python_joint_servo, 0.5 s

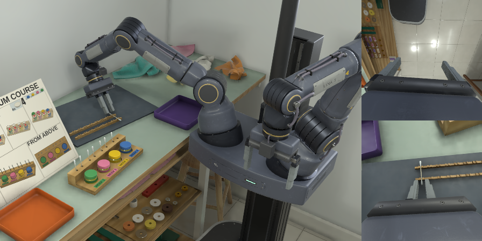R joints 62 44 -34 67 26 93 1, 167 -604 35, 6 60 -80, 99 -10 0, 17. L joints -13 8 1 100 -20 78 19, 396 203 264, 0 0 -100, 0 100 0, 110. Torso joints 505. Base. Camera 1292 570 977, -69 -50 -52, -61 79 5
right.servo_j([1.080, 0.776, -0.591, 1.162, 0.459, 1.615, 0.023])
right.gripper.move(0.017)
left.servo_j([-0.228, 0.146, 0.019, 1.742, -0.350, 1.357, 0.339])
left.gripper.move(0.110)
torso.move(0.505)
base.move(0.000, 0.000, 0.000)

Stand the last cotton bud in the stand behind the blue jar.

right.servo_j([1.088, 0.800, -0.584, 1.156, 0.466, 1.595, 0.020])
